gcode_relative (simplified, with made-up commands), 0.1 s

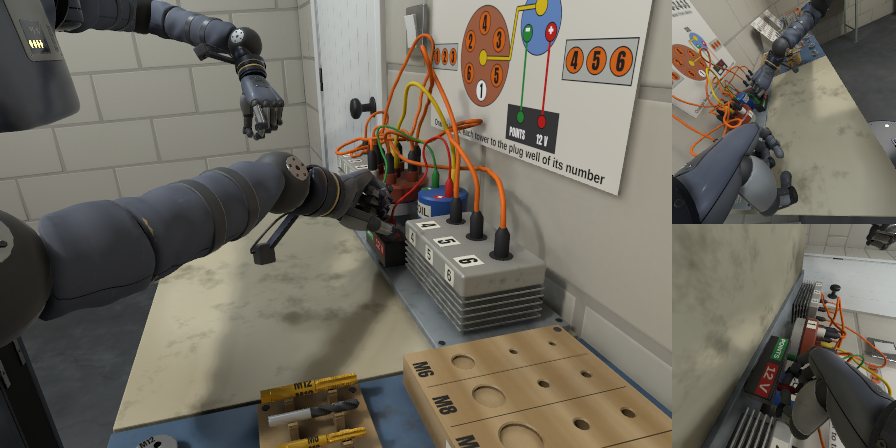R 577 -134 58, 83 -14 -54, 17 99 0, 0, tips 15 38 105, 18 58 108, 6 45 63, -10 44 56, -22 42 51. L 394 242 142, -16 -6 -98, -34 94 0, 11, tips 17 -29 106, 18 -65 107, 7 -44 74, -10 -40 66, -22 -39 59. Base. Camera 372 -721 321, 18 91 -37, 98 -21 -6

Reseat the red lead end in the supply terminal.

T1 G91 G1 X0.0 Y0.0 Z0.0 A0.0 B0.0 C0.0 S1.4
T1 M100 (thumb) 0.4 -1.6 0.1
T1 M100 (index) -0.2 2.1 0.1
T2 G91 G1 X0.0 Y0.0 Z0.0 A0.0 B0.0 C0.0 S11.0
